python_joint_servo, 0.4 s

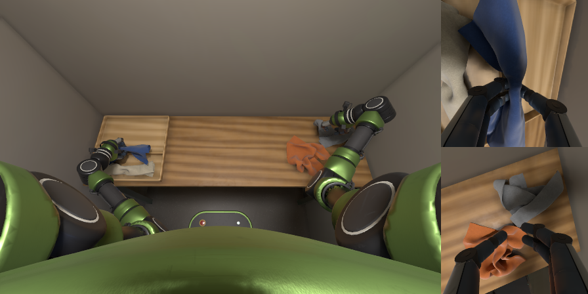R joints 40 21 81 34 -105 70, 524 -518 144, 13 -17 -98, -27 -95 13, 23, tips 0 -21 146, 12 19 147, -12 19 147. L joints 50 -8 96 64 -57 99, 455 463 85, 46 0 -89, 88 -12 46, 0, tips 0 9 143, 12 -4 144, -12 -3 146. Torso joints 795. Base. Head 0 66. Camera 93 0 918, 41 0 -91, 0 -100 0
right.servo_j([0.693, 0.360, 1.416, 0.602, -1.832, 1.225])
right.gripper.move(0.023)
right.move_thumb(0.000, -0.021, 0.146)
right.move_index(0.012, 0.019, 0.147)
right.move_middle(-0.012, 0.019, 0.147)
left.servo_j([0.878, -0.141, 1.678, 1.122, -0.996, 1.732])
left.gripper.move(0.000)
left.move_thumb(0.000, 0.009, 0.143)
left.move_index(0.012, -0.004, 0.144)
left.move_middle(-0.012, -0.003, 0.146)
torso.move(0.795)
base.move(0.000, 0.000, 0.000)
head.move(0.001, 1.150)

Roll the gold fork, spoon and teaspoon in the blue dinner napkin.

right.move_index(0.012, 0.020, 0.146)
right.move_middle(-0.012, 0.020, 0.146)
left.servo_j([0.847, -0.129, 1.705, 1.156, -0.969, 1.750])
left.move_thumb(0.000, -0.006, 0.136)
left.move_index(0.012, 0.006, 0.139)
left.move_middle(-0.012, 0.012, 0.138)
head.move(0.002, 1.149)
